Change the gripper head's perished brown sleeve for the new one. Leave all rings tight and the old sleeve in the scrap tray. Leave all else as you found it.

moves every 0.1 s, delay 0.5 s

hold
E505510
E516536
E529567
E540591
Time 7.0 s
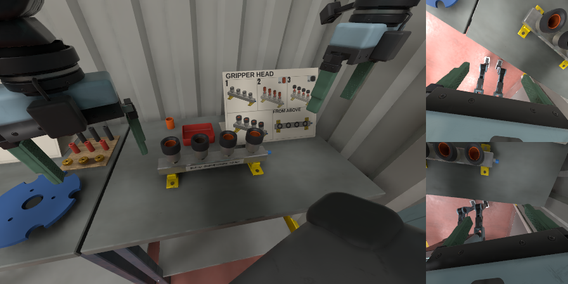C540 R561535323500600500587500549110e624504286 L456547293500600500587500549110e401523249 E470540

E542596
E534578
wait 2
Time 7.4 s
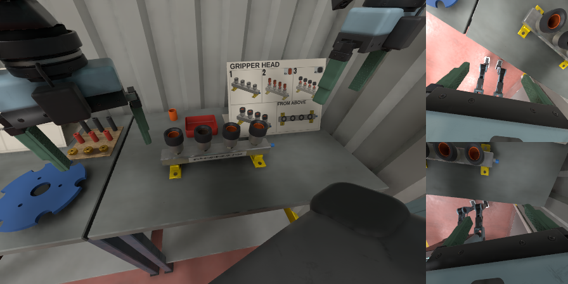C543 R564536324500600500588500547110e626505286 L458548297500600500588500547110e402524254 E472545

hold
hold
hold
hold
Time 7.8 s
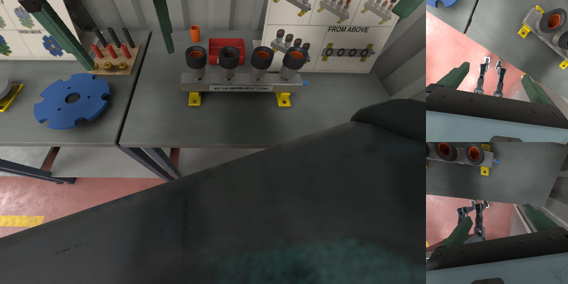C564 R578527319500600500594500534110e634496271 L470539307500600500594500533110e408515273 E482566

hold
E505495
E524473
E550443
E574416
E582407
E571419
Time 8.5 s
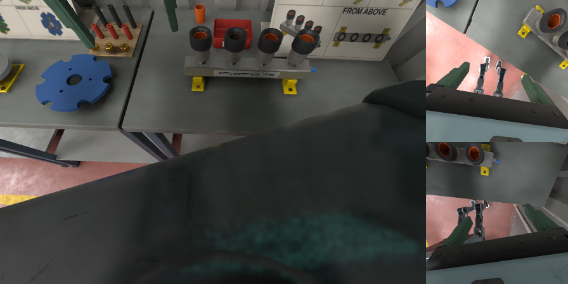C568 R580526318500600500595500530110e635495268 L472538309500600500595500530110e409514278 E483569

E545449
hold
hold
hold
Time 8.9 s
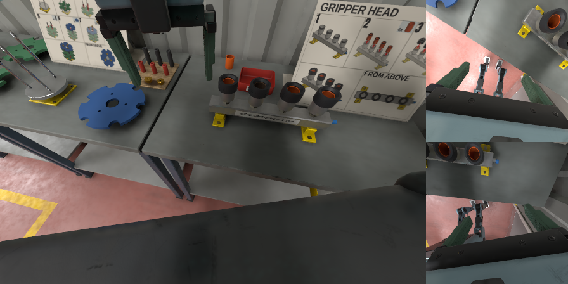C558 R592524297500600500599500514110e637493239 L483536307500600500599500513110e416512287 E495555

hold
hold
hold
B500500499
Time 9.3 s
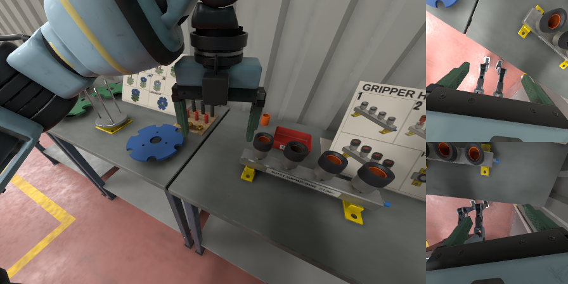C541 R606533271500600500599500488110e636502204 L504545309500600500599500488110e434521306 E507542

B502502492
B506504479
B509507464
B512510451
B515511442
B518512434
B519513428
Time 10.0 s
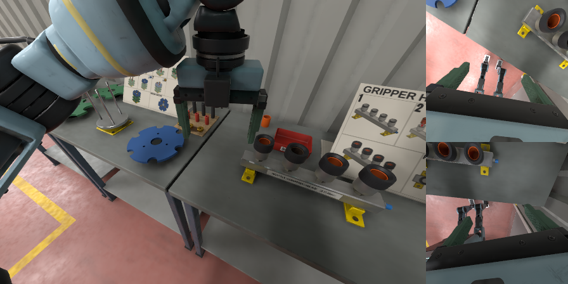C541 R607533270500600500599500487110e635503202 L505545309500600500599500487110e435522307 E507541

B519514426
B519514427
B518513433
B516511439
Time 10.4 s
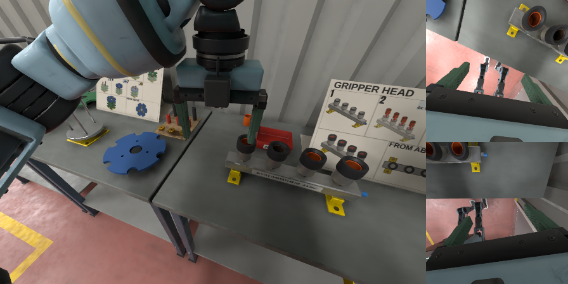C541 R605538270500600500599500487110e633507202 L503549309500600500599500486110e433526307 E507541

B513509449
B510507460
B506505473
B503503488
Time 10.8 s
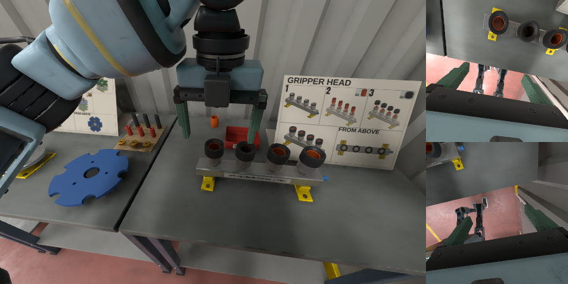C541 R609535271500600500599500485110e636504203 L508547311500600500599500485110e437523311 E507541

hold
hold
hold
hold
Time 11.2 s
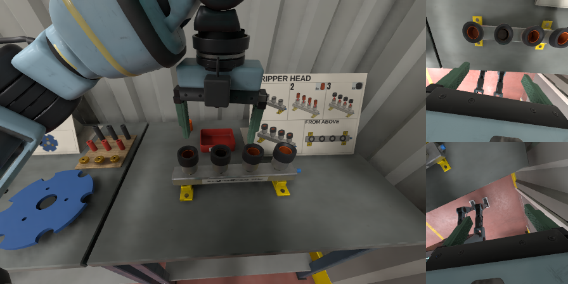C541 R606537269500600500599500487110e634506201 L504549308500600500599500486110e434525307 E507541

L500506504500506500468e497498499
L500511509500513500500e495497499
L500513511500515500500e494496499
L500514511500515500500e494496498
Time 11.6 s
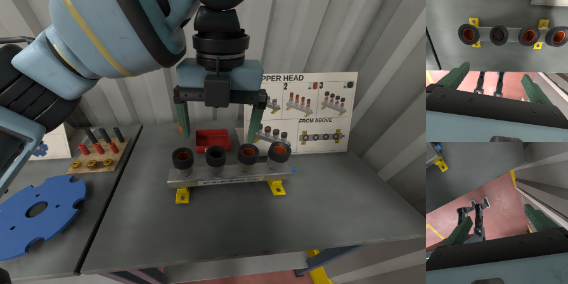C541 R605537270500600500599500488110e634506203 L503549308500600500599500488110e433525306 E507541

L499515511500515500500e494497498
L499514510500515500500e495497499
L500511510501515499500e496494498
L500516510500515500500e497497499
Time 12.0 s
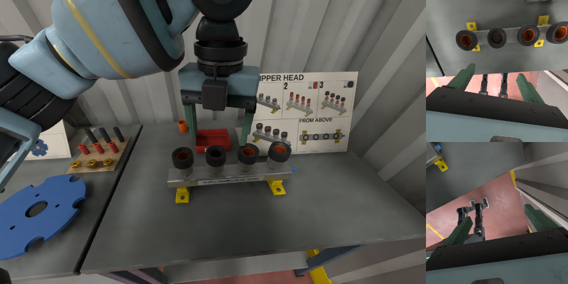C541 R605536270500600500599500488110e634506203 L503551310500600500598500478088e432524305 E507541

L500515511500515500500
L501511511500515499500
L499516510500515500500
L499513510501514500500
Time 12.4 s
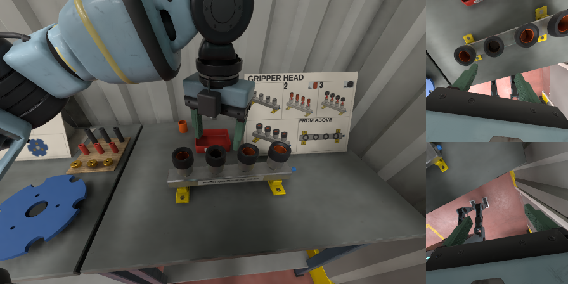C541 R605536270500600500599500488110e634506203 L503557315500600500589500454078e429522305 E507541

L500513510500514500500
L500513510500514500500
L500508506500509500500
hold
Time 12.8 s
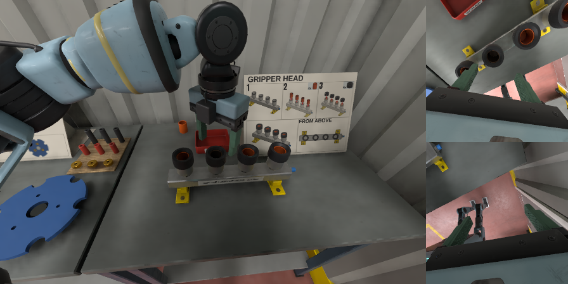C541 R605537271500600500599500488110e634506203 L503564320501600499576499435078e429524305 E507541

hold
L500500499
L500502500500500500496
L500509500e499501500
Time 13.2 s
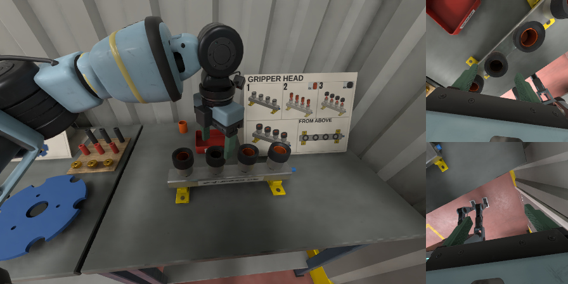C541 R605537271500600500599500488110e634506203 L503570324500600500561499421078e429529306 E507541

L500516499500500500495
L499518499
L500517500500500500496
L500515500
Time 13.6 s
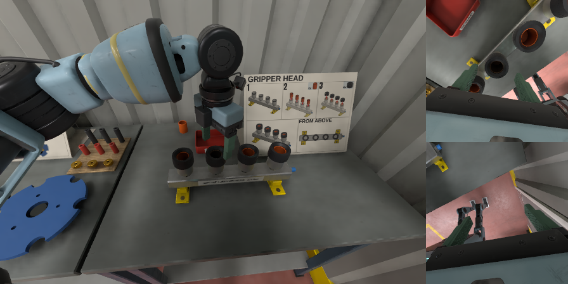C541 R605537271500600500599500488110e634506203 L503570324500600500560500420078e429529306 E507541

L500511500
hold
hold
L500500500500500500460
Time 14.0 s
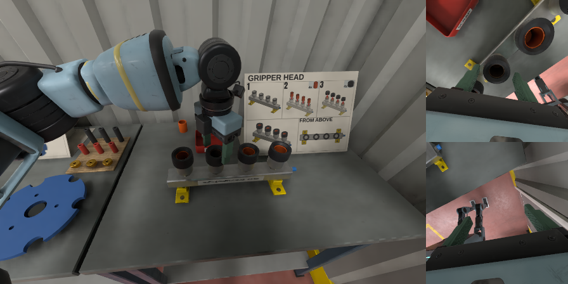C541 R605536270500600500599500488110e634505203 L503576324500600500560500420066e428530306 E507541

L500500500500500500460
L501500499500500500460
L501500499500500500490
L501500499500500500490
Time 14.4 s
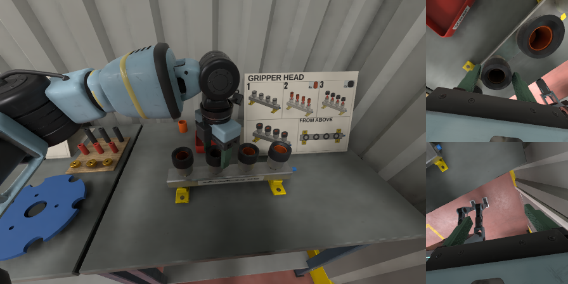C541 R605536270500600500599500488110e634505203 L503580324500600500560500420066e428533307 E507541

L501500499500500500490
hold
hold
hold
hold
hold
hold
L500500499
hold
L500500500
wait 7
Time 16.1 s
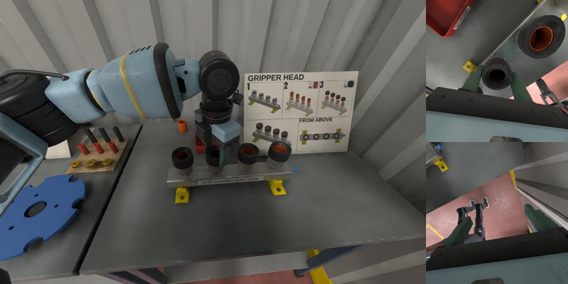C541 R605536270500600500599500488110e634505203 L503580324500600500560500420056e428533307 E507541

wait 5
L500500500500496500500
L500500500500490500500
L500500500500486500500
L500500500500484500500
L500500500500484500500
L500500500500485500500
L500500500500485500500
L500500500500484500500
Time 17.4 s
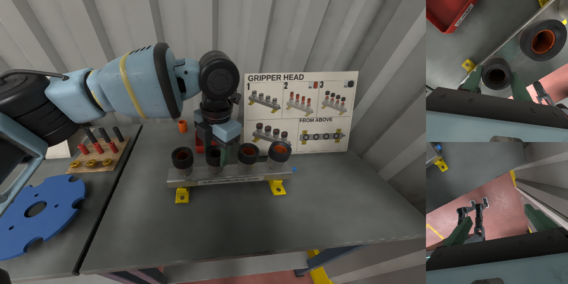C541 R605536270500600500599500488110e634505203 L503580324500600500567500426056e428533307 E507541

L500500500500484500500
L500500500500485500500
L500500500500485500500
L500500500500485500500
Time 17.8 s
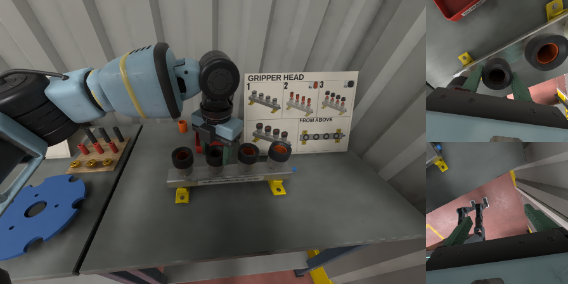C541 R605536270500600500599500488110e634505203 L503580324500600500581500441056e428533307 E507541

L500500500500485500500
L499500500500485500500
L499500500500485500500
L500500500500484500500
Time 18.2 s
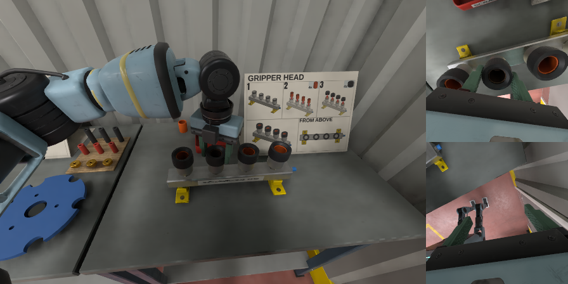C541 R605536270500600500599500488110e634505203 L503579324500600500593500465056e428533307 E507541

L500500500500484500500
L500500500500485500500
L500500500500489500500
L500500500500494500500
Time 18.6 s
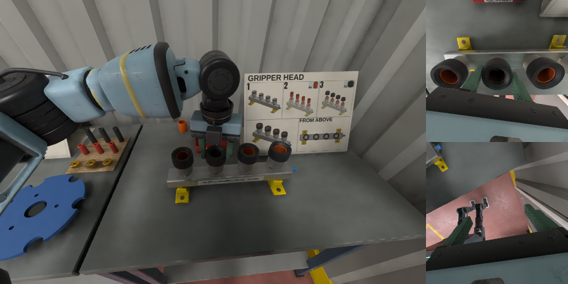C541 R605536270500600500599500488110e634505203 L503579324500600500599500487056e428532307 E507541

hold
hold
L499500500500498500500
L500500501500488500500
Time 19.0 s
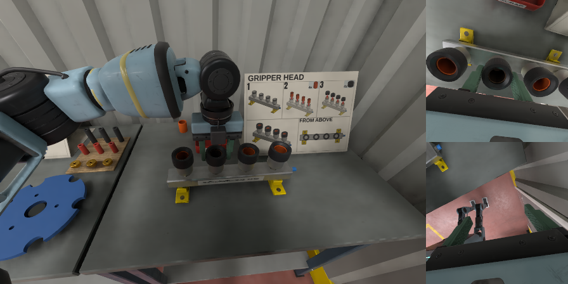C541 R605536270500600500599500488110e634505203 L503579324500600500600500510056e428532307 E507541

L500500501500476500500
L500500501500470500500
L500500500500469500500
L500500500500469500500
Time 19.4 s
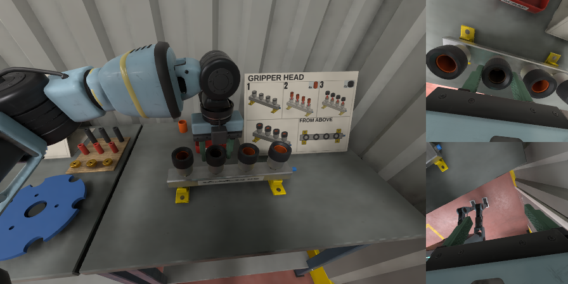C541 R605536270500600500599500488110e634505203 L503579324500600500599500513056e428532307 E507541

L500500500500469500500
L500500500500470500500
L500500500500469500500
L500500500500471500500
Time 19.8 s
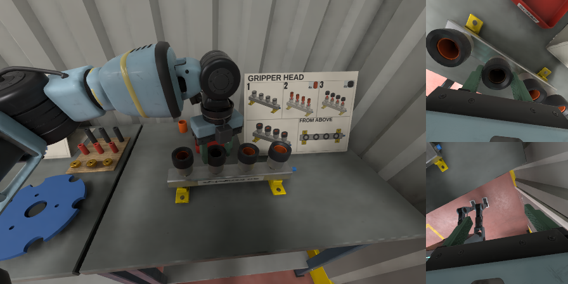C541 R605536270500600500599500488110e634505203 L503579324500600500588500547056e428532307 E507541

L500500500500482500500
hold
hold
hold
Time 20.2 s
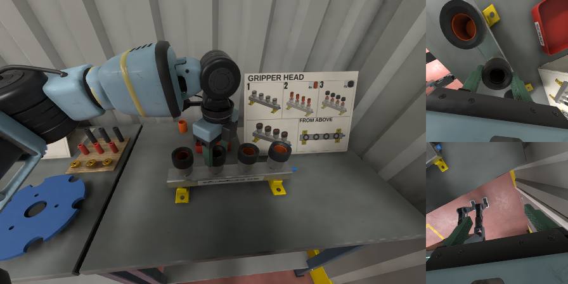C541 R605536270500600500599500488110e634505203 L503579324500600500558500581056e428531307 E507541

hold
L500499500
hold
hold
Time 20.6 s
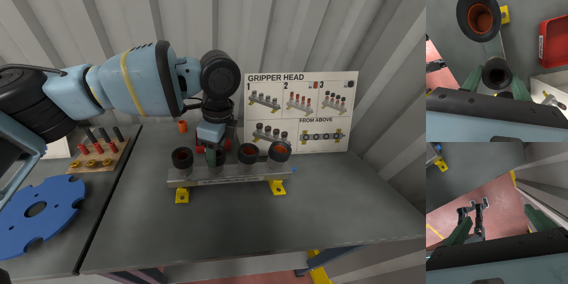C541 R605536270500600500599500488110e634505203 L503579324500600500539500592056e428531307 E507541

L500500500
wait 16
L500500500500500500515
hold
hold
hold
hold
hold
hold
